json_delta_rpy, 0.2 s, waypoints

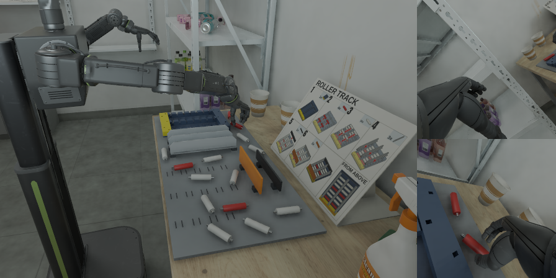R 689 -56 38, 0 0 -100, 93 36 0, 30, tips 13 18 104, 20 60 105, 5 61 105, -9 34 55, -18 33 51. L 389 441 280, 31 0 -95, -95 0 -31, 81, tips 13 10 103, 18 -89 104, 3 -90 105, -11 -90 102, -24 -88 86. Base. Camera 252 -1100 541, 25 85 -46, 96 -28 0

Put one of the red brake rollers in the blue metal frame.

{"right": {"position": {"x": 0.3, "y": 0.4, "z": -13.9}, "rotation": {"roll": -0.1, "pitch": -0.1, "yaw": 0.0}, "grip": 0.37, "thumb": {"thumb_x": 0.1, "thumb_y": -0.3, "thumb_z": 0.0}, "index": {"index_x": 0.0, "index_y": -0.5, "index_z": 0.0}, "middle": {"middle_x": 0.0, "middle_y": 0.1, "middle_z": 0.0}, "ring": {"ring_x": -0.1, "ring_y": 0.1, "ring_z": -0.1}, "little": {"little_x": 0.4, "little_y": 0.7, "little_z": -0.5}}, "left": {"position": {"x": 0.0, "y": 0.1, "z": 0.1}, "rotation": {"roll": 0.0, "pitch": -0.1, "yaw": 0.0}, "thumb": {"thumb_x": -0.1, "thumb_y": 0.0, "thumb_z": 0.0}}, "base": {"forward": 0.0, "left": -0.1, "turn_left": 0.0}}
